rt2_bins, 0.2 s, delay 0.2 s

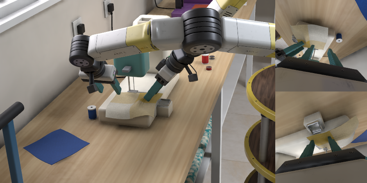R 613 122 878, 60 -7 -80, 13 99 0, 53. L 724 239 939, 1 -65 -76, 100 1 1, 53. Camera 145 1533 1586, 31 -85 -42, -95 -32 -6

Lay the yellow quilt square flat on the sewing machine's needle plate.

0 130 116 128 128 128 122 132 128 128 128 128 128 128 132
